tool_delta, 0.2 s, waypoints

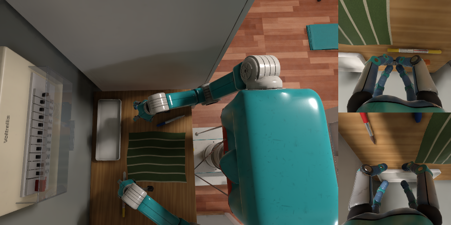R -129 1010 183, -42 91 0, -64 -30 -71, 46, tips 0 -30 124, 30 0 123, 0 30 123, -30 0 123. L -193 1039 -147, -33 94 1, 70 25 -67, 14, tips 0 13 121, 13 0 122, 0 -14 122, -13 0 122. Base. Camera 1111, 0 98 18, 100 0 0

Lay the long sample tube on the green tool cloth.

R500500500500500500499i500500500m500500500r500500500 L562490487504497502487t500495498i488500494m501512493r510500495 B500500500
